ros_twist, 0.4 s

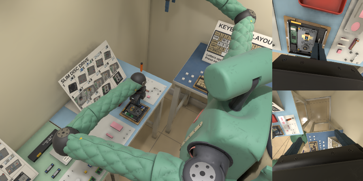R 543 -718 1226, 0 0 -100, 0 -100 0, 110. L 517 -208 844, 0 0 -100, -12 -99 0, 2. Camera 174 535 1978, 27 -57 -78, -90 -44 0

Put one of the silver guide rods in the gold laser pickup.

right_twist: {linear: {x: 0.000, y: 0.000, z: 0.000}, angular: {x: 0.00, y: 0.00, z: 0.00}}
right_gripper: {position: 0.110}
left_twist: {linear: {x: 0.038, y: 0.103, z: -0.010}, angular: {x: 0.00, y: 0.00, z: 0.00}}
left_gripper: {position: 0.004}
